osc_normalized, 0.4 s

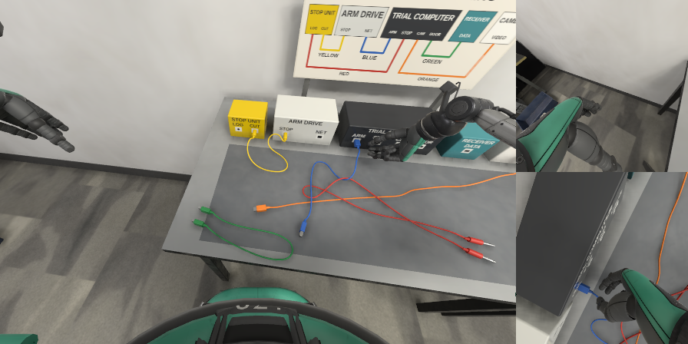R 546 -349 88, 40 76 -51, -5 -54 -84, 17, tips 17 51 120, 21 83 126, 3 83 125, -10 40 66, -21 39 59. L 416 403 240, 3 -33 -95, -69 -70 21, 96, tips 15 12 123, 21 -106 124, 4 -106 125, -13 -107 122, -28 -104 102. Base. Head 0 49. Camera 115 0 526, 59 0 -81, 0 -100 0

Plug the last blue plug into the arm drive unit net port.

[-0.212, 0.128, 0.049, -0.310, -0.046, 0.612, 0.61, 0.001, -0.009, 0.003, 0.000, 0.000, 0.000, 0.000, 0.000, 0.000, 0.000, 0.000, 0.000, 0.000, 0.000, 0.000, 0.000, 0.000, 0.000, 0.000, 0.000, 0.000, -1.00, 0.000, 0.000, 0.000, 0.000, 0.000, 0.000, 0.000, 0.000, 0.000, 0.000, 0.000, 0.000, 0.000, 0.000, 0.000, 0.000, 0.000, 0.000, 0.000, 0.000]
